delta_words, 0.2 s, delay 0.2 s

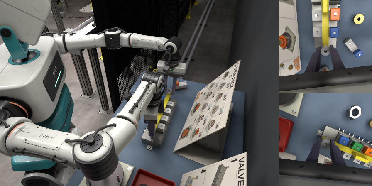R 25 654 488, 0 100 0, 14 0 99, 28. L 124 653 724, 0 100 0, -97 0 26, 28. Base. Camera 1606, -3 67 74, 100 4 0

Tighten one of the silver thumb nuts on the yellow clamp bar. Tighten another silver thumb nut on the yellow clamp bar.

R right 0 cw 55 close 28 L right 1 cw 56 close 28 B500500500
